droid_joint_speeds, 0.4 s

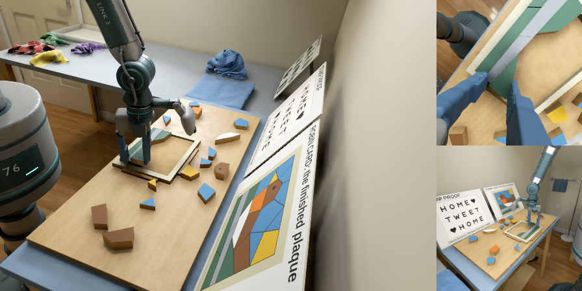R joints -31 35 124 0 20 82, 407 227 52, 0 0 -100, 77 64 0, 41. Torso joints 255. Camera 887 -199 554, -41 71 -58, 83 55 9

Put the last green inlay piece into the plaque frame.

[0.00, -0.04, -0.01, 0.00, 0.06, 0.00, 0.55, 0.000]
